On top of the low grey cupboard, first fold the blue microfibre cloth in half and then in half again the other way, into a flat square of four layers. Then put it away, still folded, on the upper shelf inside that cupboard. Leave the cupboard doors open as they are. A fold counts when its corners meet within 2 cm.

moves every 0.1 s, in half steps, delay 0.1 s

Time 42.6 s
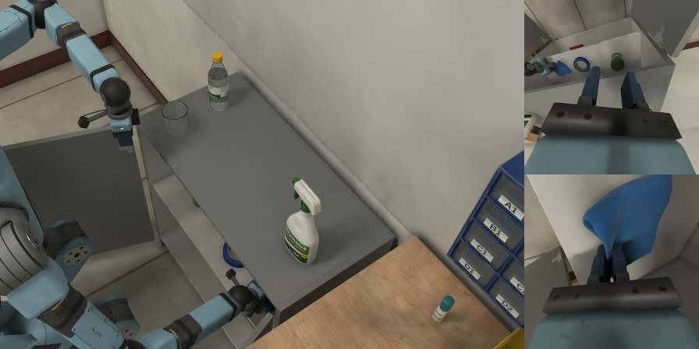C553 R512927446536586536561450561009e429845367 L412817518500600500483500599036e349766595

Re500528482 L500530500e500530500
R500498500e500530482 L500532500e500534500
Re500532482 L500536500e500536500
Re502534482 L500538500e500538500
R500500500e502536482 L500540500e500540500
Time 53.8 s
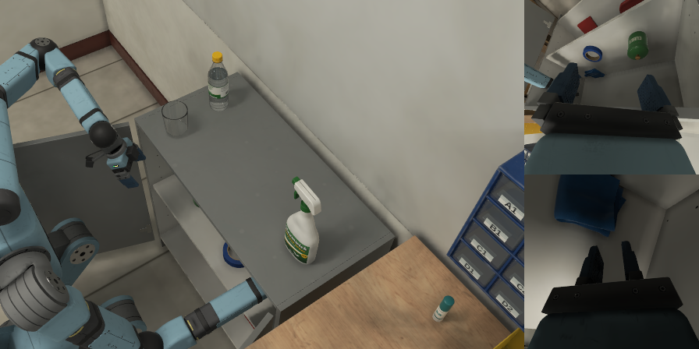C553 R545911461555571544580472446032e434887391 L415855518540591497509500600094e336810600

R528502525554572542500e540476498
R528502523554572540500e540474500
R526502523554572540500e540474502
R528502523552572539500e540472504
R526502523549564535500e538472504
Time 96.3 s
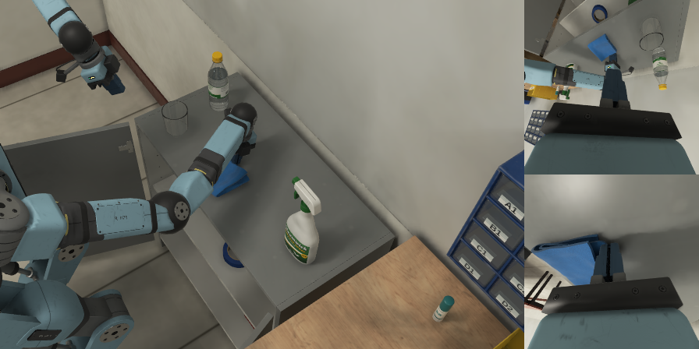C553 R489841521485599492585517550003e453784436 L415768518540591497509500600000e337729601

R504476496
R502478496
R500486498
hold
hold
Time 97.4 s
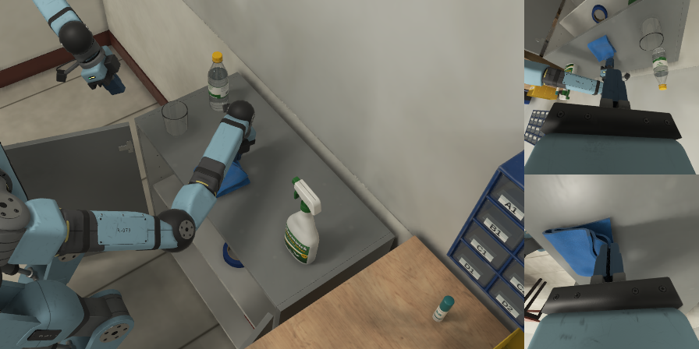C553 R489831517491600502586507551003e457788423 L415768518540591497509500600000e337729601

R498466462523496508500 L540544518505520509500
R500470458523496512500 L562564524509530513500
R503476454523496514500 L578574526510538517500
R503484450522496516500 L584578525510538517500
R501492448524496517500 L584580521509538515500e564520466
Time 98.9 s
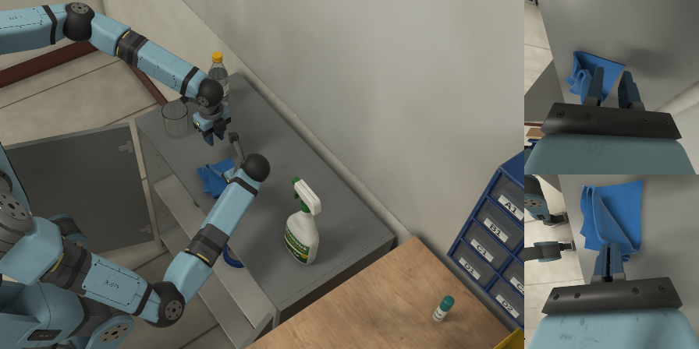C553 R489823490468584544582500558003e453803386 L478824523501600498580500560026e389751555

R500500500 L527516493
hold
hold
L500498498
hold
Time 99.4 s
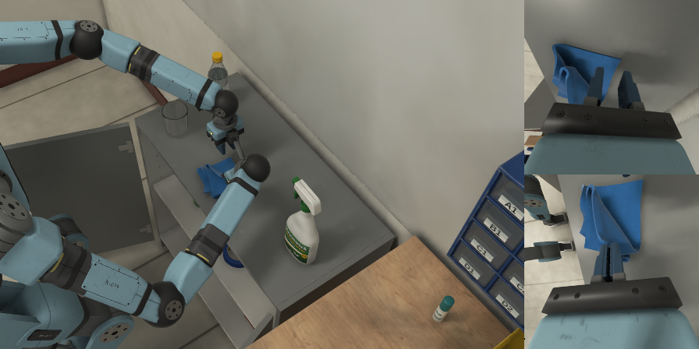C553 R489823490468584544582500558003e453802386 L483827522500600499582500558026e391753550

hold
L517522496500510500500
L531544493500516500500
L527560491500512500500
L513564495502506500500
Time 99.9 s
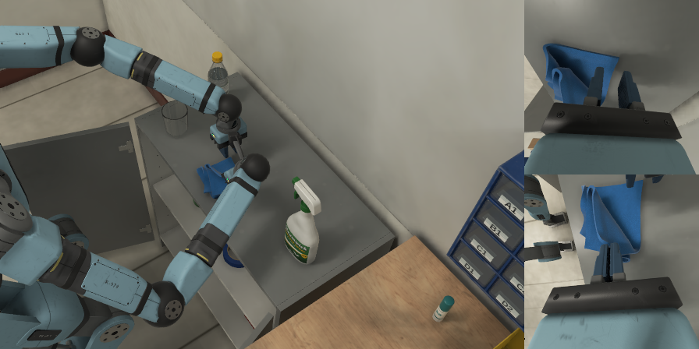C553 R489823490468584544582500558003e453802386 L487832521500600499585500552026e394755544

L502552498
L500534500500500500491
L496518498
L494508497500500500483
L492508497
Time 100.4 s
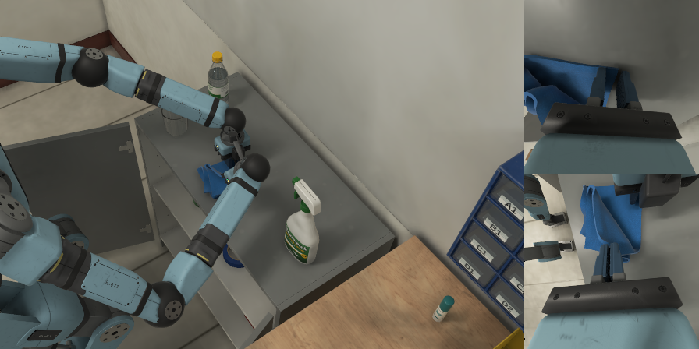C553 R489823490468584545582500558003e453802386 L488843520500600499587500550010e395762534

L492508497500500500495
L490508497500500500495e497496514
L490508495
hold
L498504500
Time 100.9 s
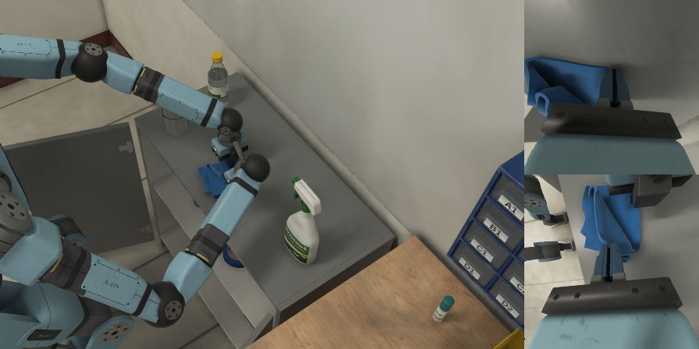C553 R489823490468584544582500558003e453802386 L486842519501600500587500550003e394761537

L498502500
L498496500
L498486500
L498474500
L500470500
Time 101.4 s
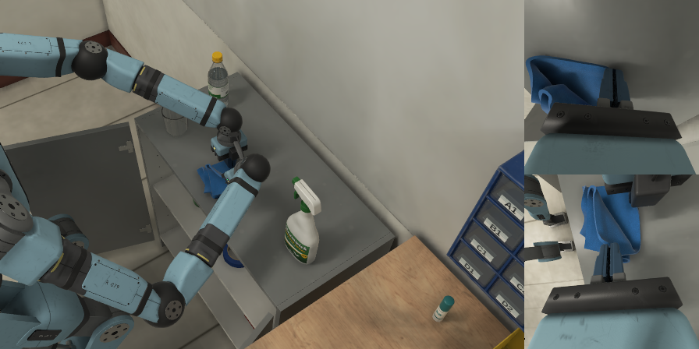C553 R489823490468584544582500558003e453802386 L486841519500600499587500550003e394760539

L500474500
L500486502
hold
hold
hold
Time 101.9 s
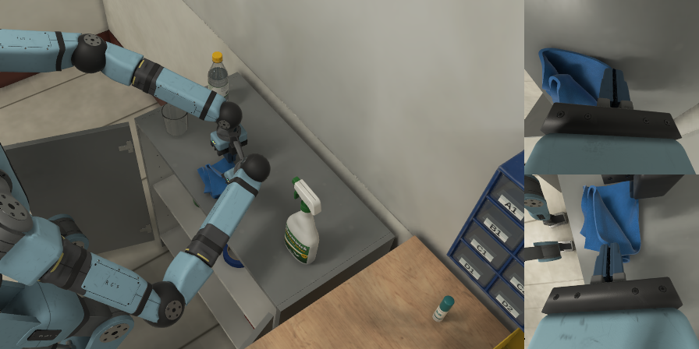C553 R489823490468584544582500558003e453802386 L486836519500600499587500550003e394757542

R511488491501486488500 L498482500502498498500
R524476482504472476500e521484488 L496460502502498496500
R532466479505462468500e527476487 L498444504503498494500
R534462481504456464500 L498438504505496494500
R534460485504454462500 L500438502505496492500e495458534
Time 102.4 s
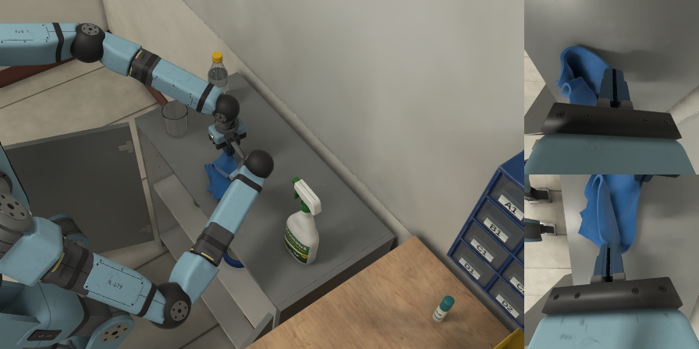C553 R495817487475588540565484574003e456799384 L485827520504600502586496552003e393753548

R533460489504454462500 L500440504505496492500e497458530
R531460495504456462500 L502442504507496491500
R528460499502456462500 L505444507507498489500
R528460503502454462500 L507446507507498489500
R530458505502454462500 L511444509509496487500
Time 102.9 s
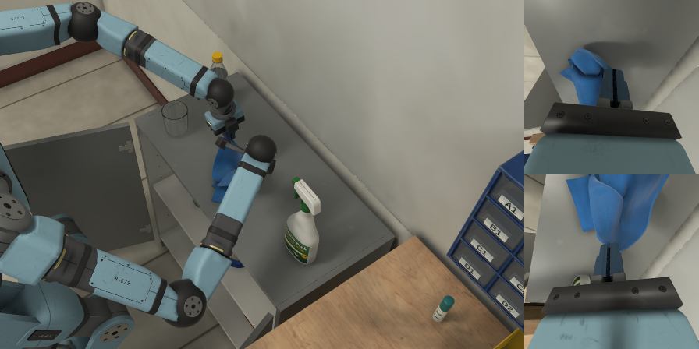C553 R503807485492593535519467592003e466789381 L486810521513599508583485553003e391743556

R531456509500456462500 L513444509509498487500
R535454512500456460500e523468506 L515442512510498485500e499460514
R540448518500456460500e523466512 L520438518510498483500e499456512
R544442525498458460500e526460517 L528436523510498483500
R551440529496462461500e528456523 L537436530512498485500
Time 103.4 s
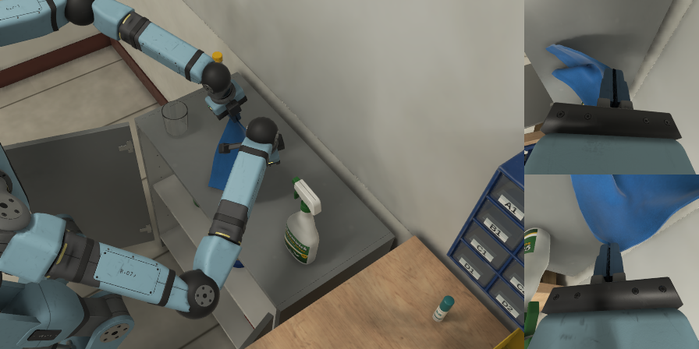C553 R515792489514592536462471588002e474777382 L491792525528594518578467553003e390730560

R555442534496466463500e525456529 L543438534512498485500
R557444536497470468500e523456532 L548440539510498485500
R555446536497474472500e519460532 L550444541510500485500
R547456529498480476500 L543456534507500489500
R534468522500486482500 L532468523505500490500
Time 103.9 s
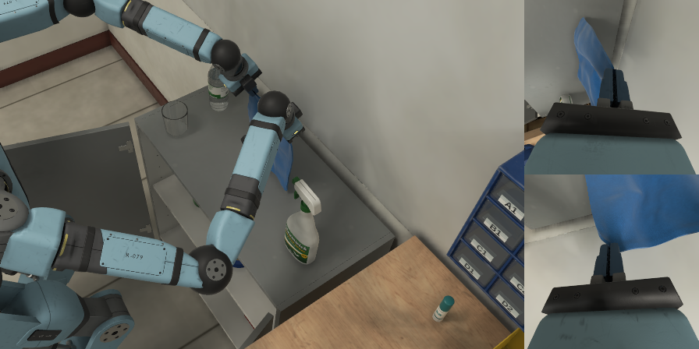C553 R528778498529587539436488576002e480767390 L503778535538588527573453551003e392724558

R517482512 L517484512
R506494505498498498500
L500500500
hold
hold
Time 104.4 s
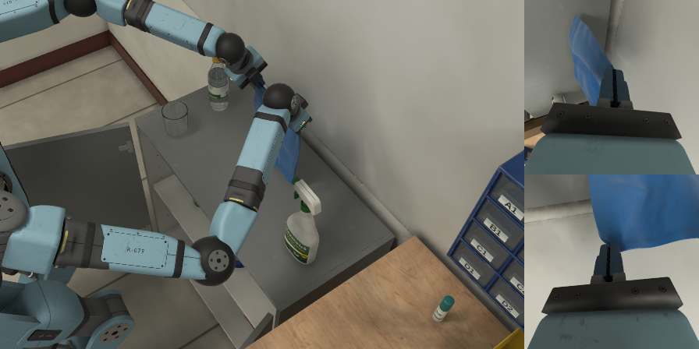C553 R532775500532586540432492573002e481764393 L506775537541587528571450550003e393723556

hold
hold
hold
hold
hold
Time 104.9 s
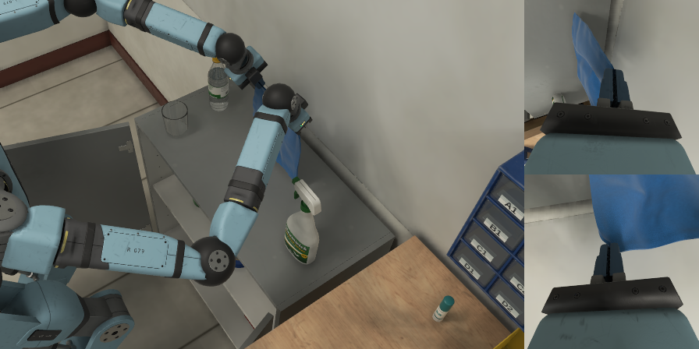C553 R532775500532586540432492573002e481764393 L506775537541587528571450550003e393723556

hold
hold
hold
hold
hold
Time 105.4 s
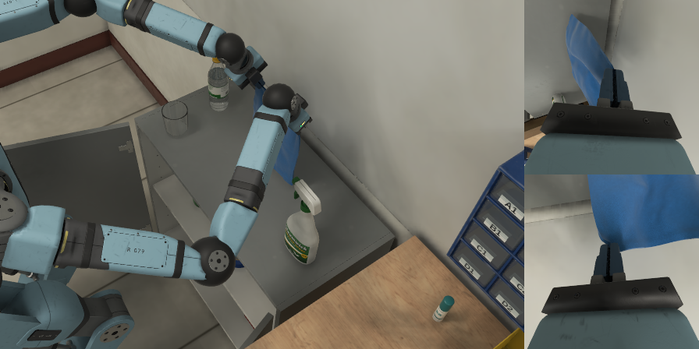C553 R532775500532586540432492573002e481764393 L506775537541587528571450550003e393723556

hold
hold
hold
hold
hold
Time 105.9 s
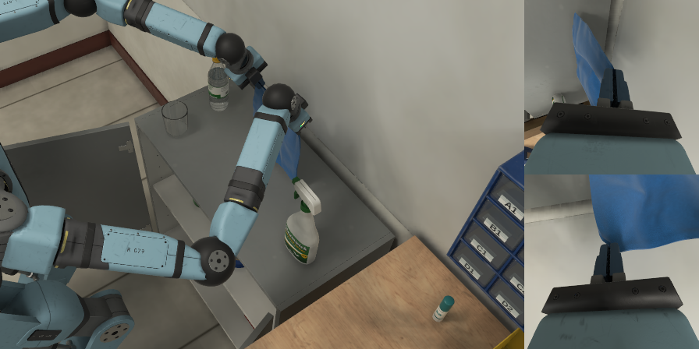C553 R532775500532586540432492573002e481764393 L506775537541587528571450550003e393723557

hold
hold
hold
hold
hold
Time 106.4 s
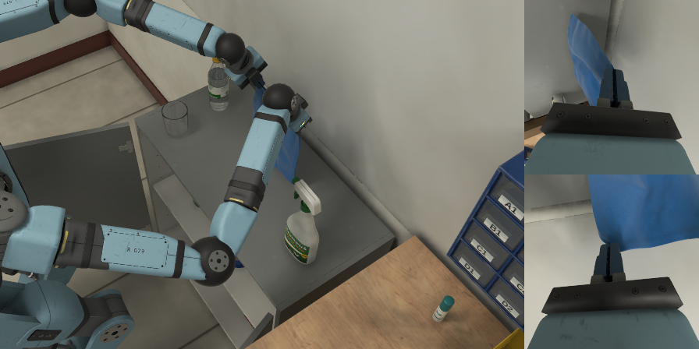C553 R532775500532586540432492573002e481764393 L506775537541587528571450550003e393723557

hold
hold
hold
hold
hold
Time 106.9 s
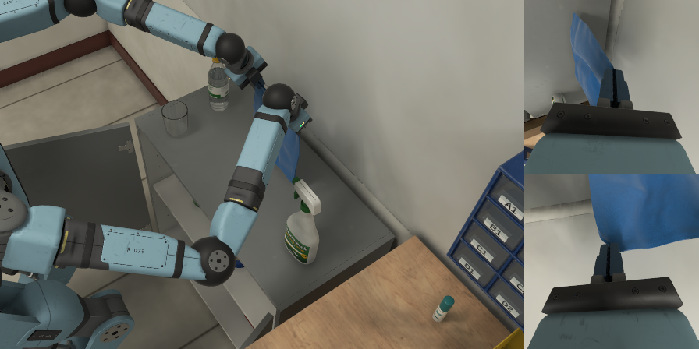C553 R532775500532586540432492573002e481764393 L506775537541587528571450550003e393723557

hold
hold
hold
hold
hold
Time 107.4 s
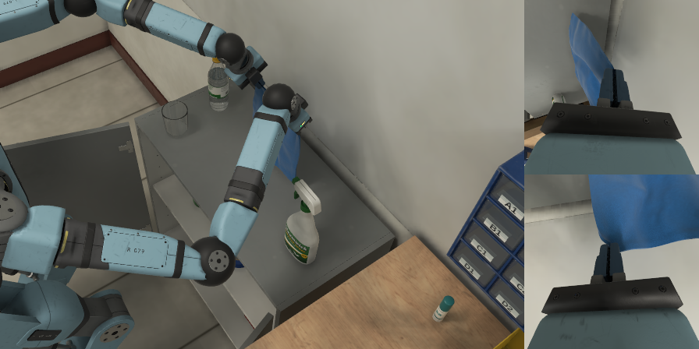C553 R532775500532586540432492573002e481764393 L506775537541587528571450550003e393723556

hold
hold
hold
hold
hold
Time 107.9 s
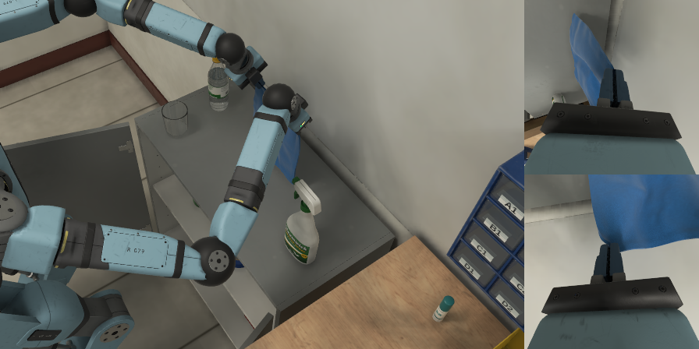C553 R532775500532586540432492573002e481764393 L506775537541587528571450550003e393723556

hold
hold
hold
hold
hold
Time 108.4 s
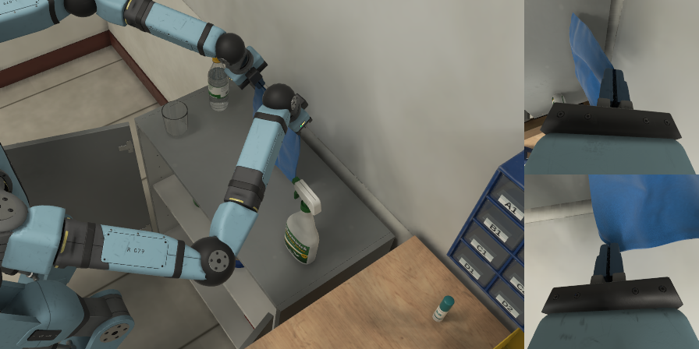C553 R532775500532586540432492573002e481764393 L506775537541587528571450550003e393723556

hold
hold
hold
hold
hold
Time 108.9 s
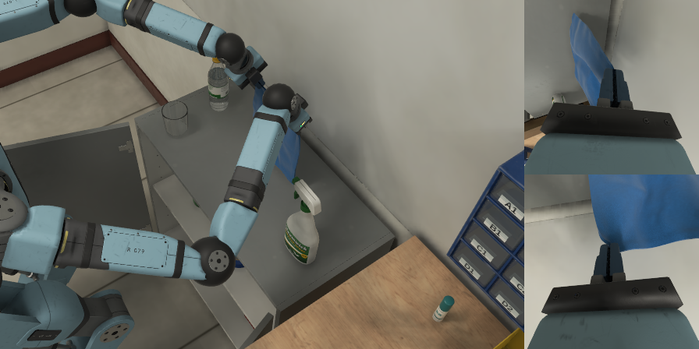C553 R532775500532586540432492573002e481764393 L506775537541587528571450550003e393723557

hold
hold
hold
hold
hold
hold
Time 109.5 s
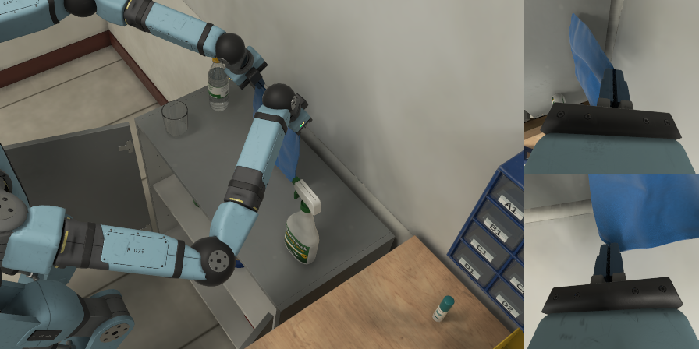C553 R532775500532586540432492573002e481764393 L506775537541587528571450550003e393723556

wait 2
R500516500 L500516500
R500534500 L500534500
R491544493498500502500 L491544493
R480544484493500505500 L479546486500500502500
R466544476491500507500 L466546476497500506500e495514510
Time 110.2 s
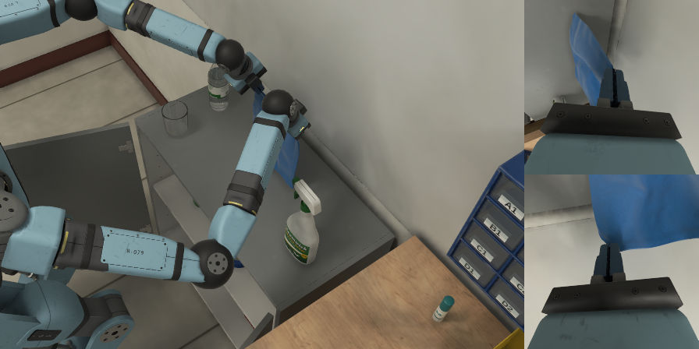C553 R530782499531587538432492573002e480767390 L504782536541587528571451550003e392727557

R459544472489502509500e488524481 L459542472495500506500e491510513
R457548470487502511500 L457546470495500506500
R457552470487500511500 L457554470495500508500
R457556470489500511500 L457556470495500508500
R457556470489502511500 L457554470495500508500
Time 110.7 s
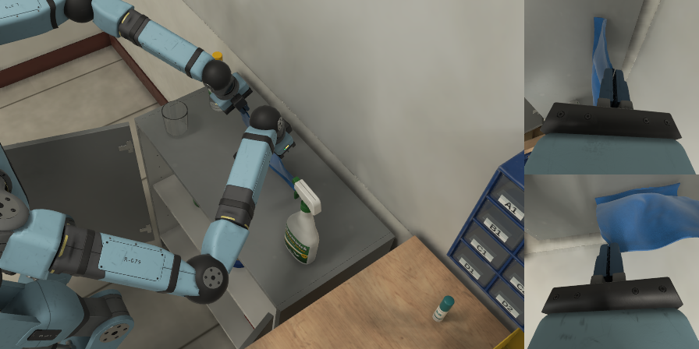C553 R519796491524593528433494574002e477773384 L493796528536590524574457552003e389732561

R457556470489502509500 L457556468495500508500
R457556470489500507500 L457558470495500508500e491526505
R457558470489500509500e484526478 L457558472495500508500e493522505
R457558472489502509500e484528480 L459556472495500506500e492526501
R459556472491500507500e484522480 L459556470495500506500e494530501
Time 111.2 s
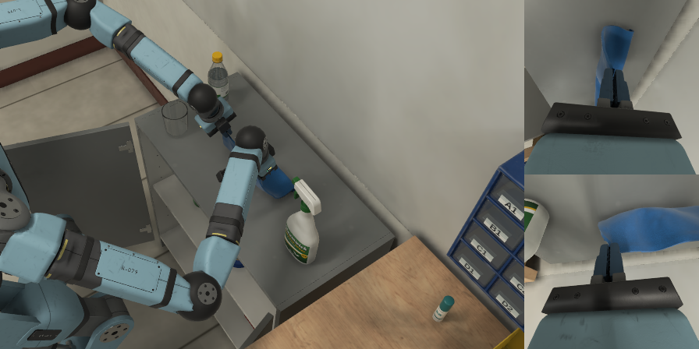C553 R507811483516597519435496576002e473779378 L481811520530593521576464553003e387740563

R461554472491500505500e484520478 L461556470495500508500e494530499
R461556472491500505500 L461554472495500508500e494530497
R463554472491500505500 L461554472495500506500e492530499
R464550474491500505500 L464550474495500506500e494526497
R464548476492502503500 L466548474495500506500
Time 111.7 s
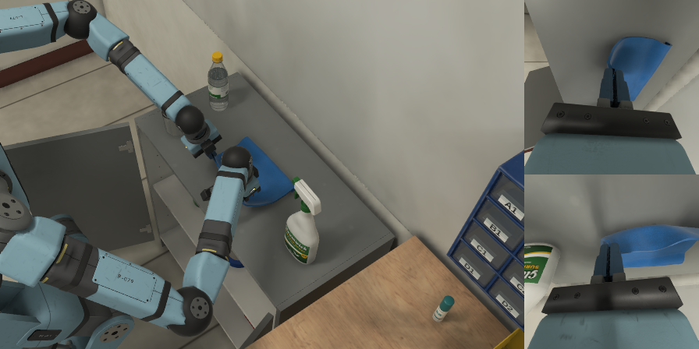C553 R497825476511599512435498576002e469784373 L471825513525595517578470555003e386746562

R468544479494500503500 L470544477495500506500
R472540481496500504500 L472540481497500506500
R480530484496500502500 L477530486498500504500
R485522488496500502500 L483522488
R493512493 L490512495
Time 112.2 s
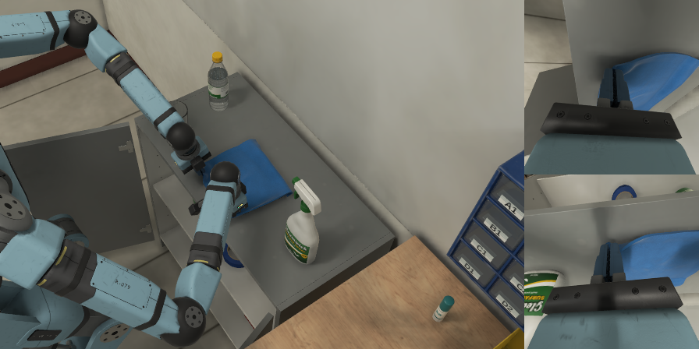C553 R489837470508599506436501576002e466787369 L463837507520597514579475556003e384754561

hold
R500500500
hold
R500500500500500500530
hold
hold
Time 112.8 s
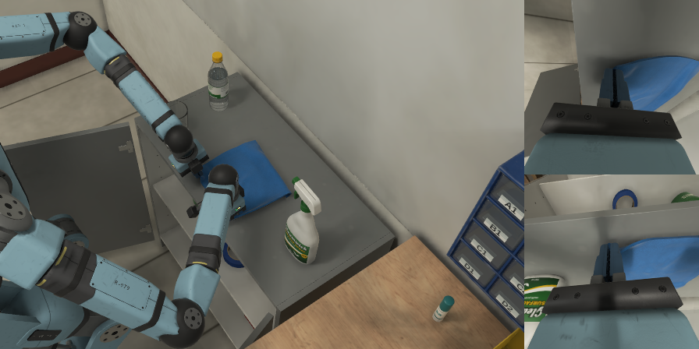C553 R488838469508600506436501577011e465788369 L462838506520597514579476556003e384754561

hold
R500498500
R500482500
R500462500500502500500
R502458496502520502500
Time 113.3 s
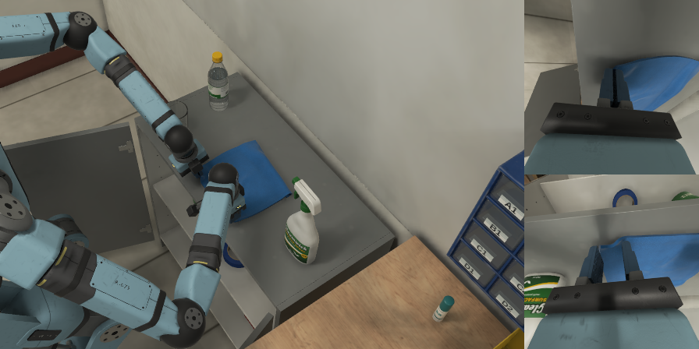C553 R488835469508600505436501577032e466787368 L462838506520597514579476556003e384754561

R503466492502544504500e492506495
R505480488501564506500e484518498
R503492486503576506500e482522498
R503498488501580506500e480524500
R501500490501580506500e479526506
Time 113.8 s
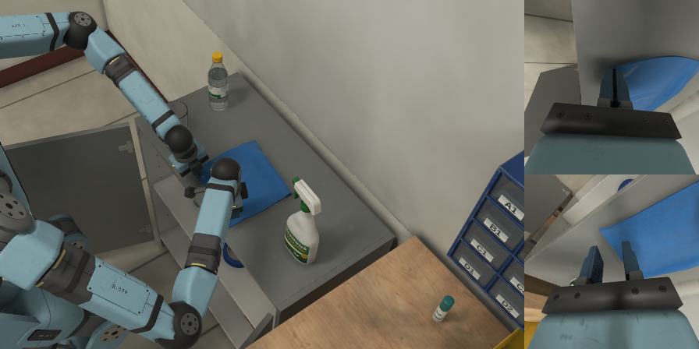C553 R489829466506600504483497599032e464789367 L462838506520597514579476556003e384754561

R501502494501582506500e477528510
R498504498499582506500
R496510498499580506500
R496514498500580504500e491512507
R498514498498570504500e495506506
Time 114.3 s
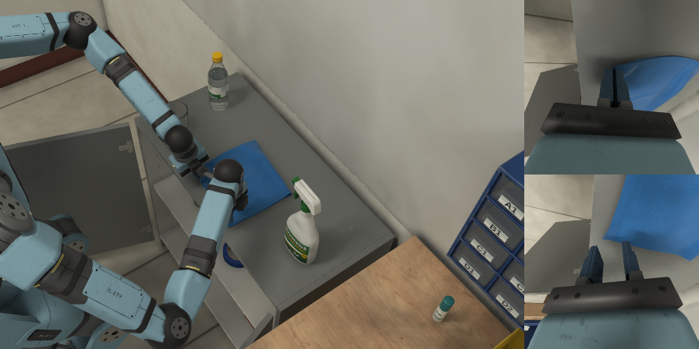C553 R488831465501600501563498577032e458797370 L462838506520597514579476556003e384754561

R500512500498556504500e489512509
R498508500500532502500
R498502500500512500500
hold
hold
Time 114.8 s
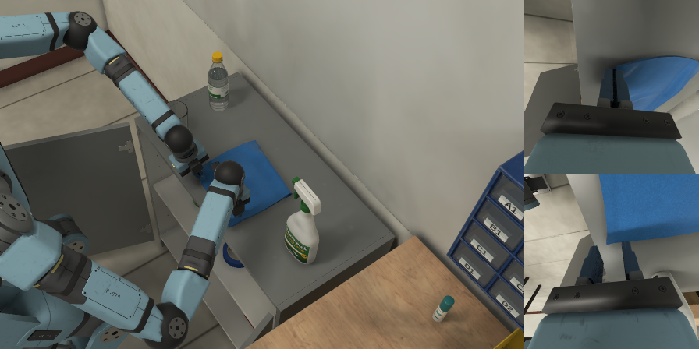C553 R488832465500600500582500557032e456798371 L462838506520597514579475556003e384754561

R496520502500498500492
R492538503
R494544503
R498540502
R500530500
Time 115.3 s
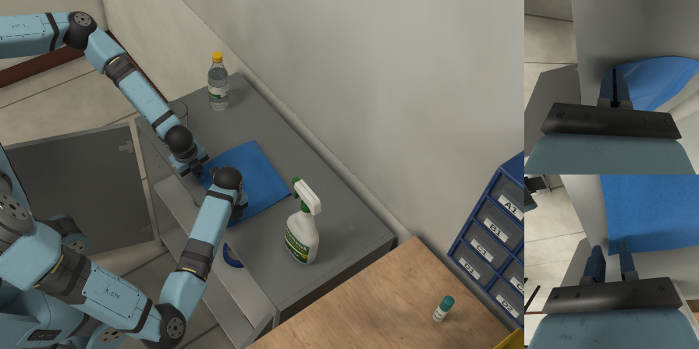C553 R487841466500600500582500558024e454800371 L462838506520597514579476556003e384754561

R502520500500500500492
R504510502
R504508502500500500493
R506508505
R508508505500500500495 L502502500
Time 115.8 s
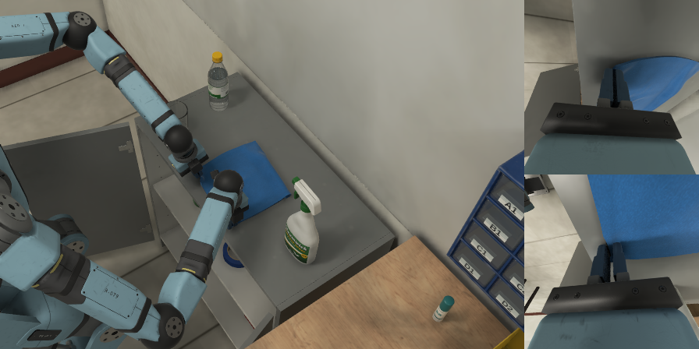C553 R488843466500600500582500558009e454800372 L462838506520597514579475556003e384754561

R508508505
R506508505
hold
R502504502
R500502500500500502490e496504504
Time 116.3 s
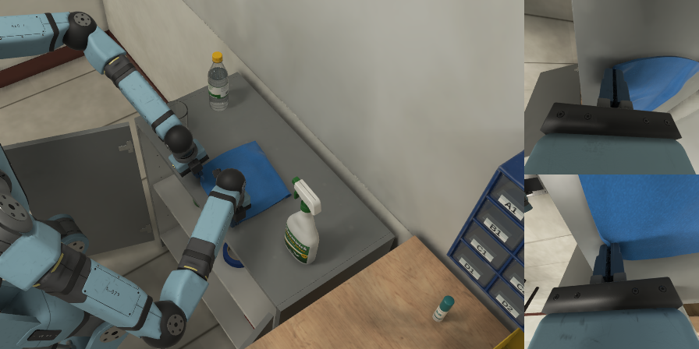C553 R489843467501600500582499558004e455800373 L462838506520597514579475556003e384754561

R498496500e496504504 L498500500498500502500
R486482501 L484500502493500509500
R470468499 L463498504488500517500
R447466489 L440490498488500519500
R428468479e502490460 L423480486488500517500e474490538
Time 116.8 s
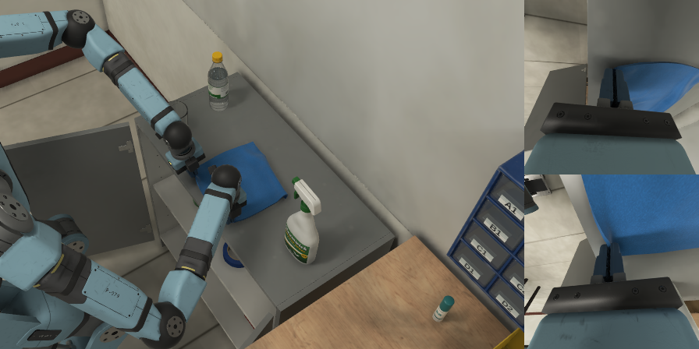C553 R483837466500600500582500558003e453801371 L455837506510599507581488557003e380755565

R421470464e503486448 L417472469491500513500e477486532
R424470454e495490445 L422466458493500511500e483488524
R438472460e501484454 L440470462493500509500e490492515
R459476470e514474465 L459476472495500508500
R480488484e512480481 L479488486
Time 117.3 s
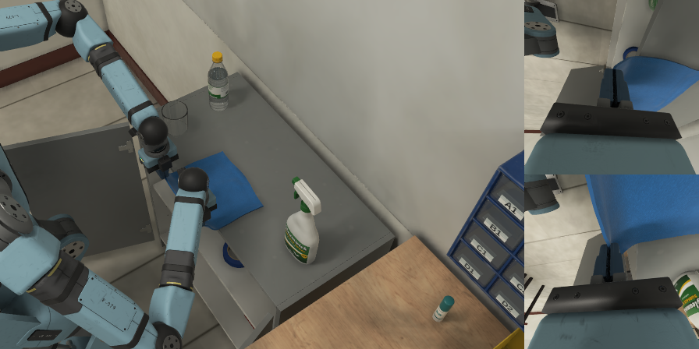C553 R465829457500600501582499558003e455796358 L436829498501600500582499558003e376751572

hold
R500500500
hold
hold
R512492505500504500500 L510492505500504502500
R525482515500508500500 L525480515500508502500
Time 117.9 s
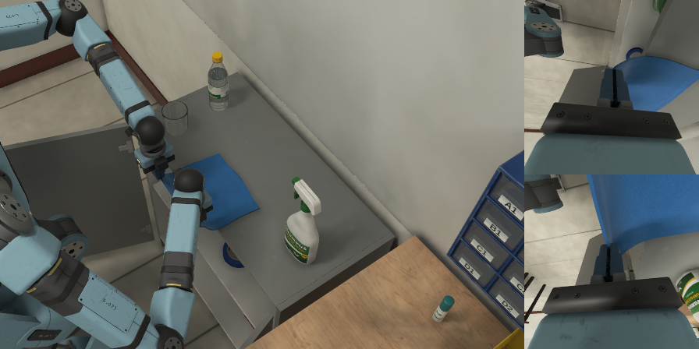C553 R464829456500600500582500558003e455795357 L436829497501600500582500557003e376751572

R542474524500508500500 L546474527500508500500
R555470532500508500500 L559472534500508500500
R561474536 L566474539
R562480538 L568478541
R565488537500502498500e519492546 L570488541e518490484
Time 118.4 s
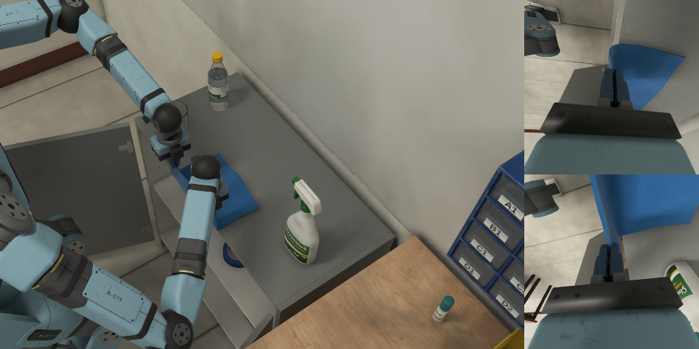C553 R478822464499600500585501552003e462792368 L450822506500600500585500552003e380747570

R565498537e515494548 L568498541e520494480
R561514534e512494543 L564512539e519506474
R555526534 L559528534500500498500e519516470
R546532527 L547534529
R534532520 L536532522
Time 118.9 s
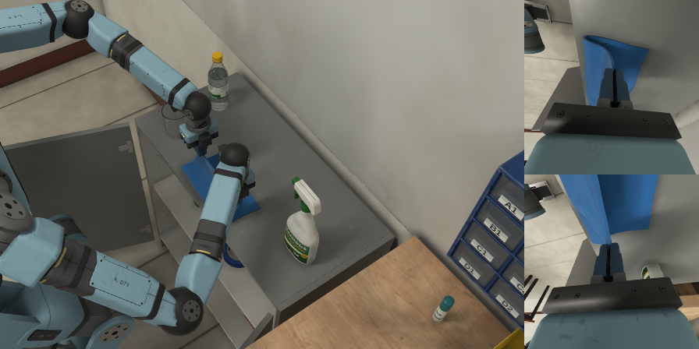C553 R493824473500600500586500552003e464791378 L466823515500600500585501552003e384748564

R519522510 L521522512
L508508503
R500500500
hold
hold
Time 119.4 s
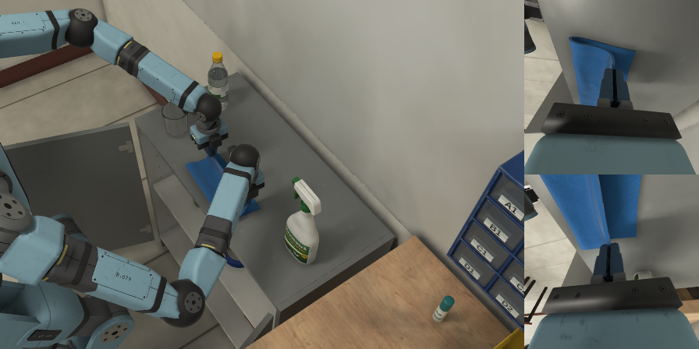C553 R497828476500600500586500552003e465790381 L472828518500600500585500552003e386751560

R515514508500498500500 L513516507
R528530517 L527530515
R532542519 L531542515500498500500
R528544517 L525544515
R521536512 L517536510
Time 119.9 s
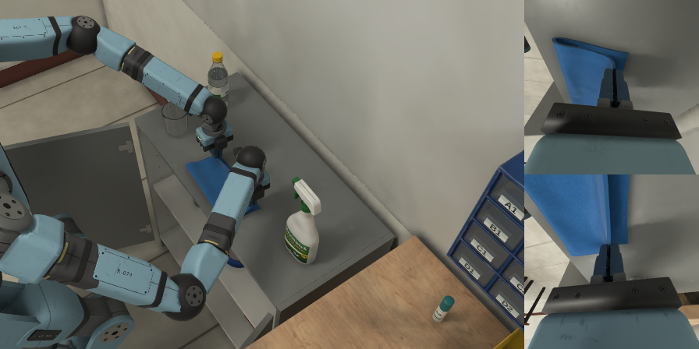C553 R503835479500600500585500552003e465790387 L477835521500600500585500553003e389756553

R511524507500500500533 L509526507500500500533
R504512502 L504514502
hold
L500500500
R500500500
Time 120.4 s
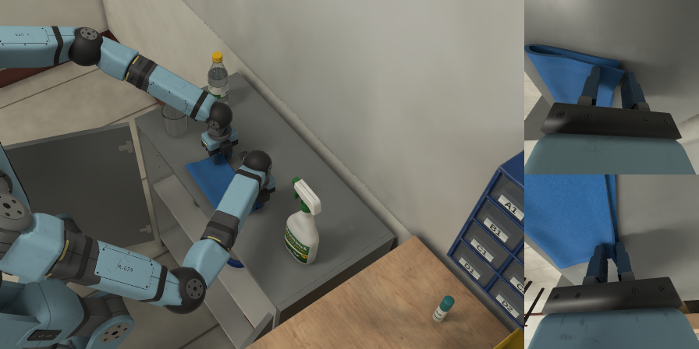C553 R505840480500600500585500553029e465791389 L479840522500600499585500553036e389758550

hold
R500496500 L500496500
R500474500 L500476500e501480510
R500454500500500500493 L494452495
R500460500e504494498 L464438478500492500500
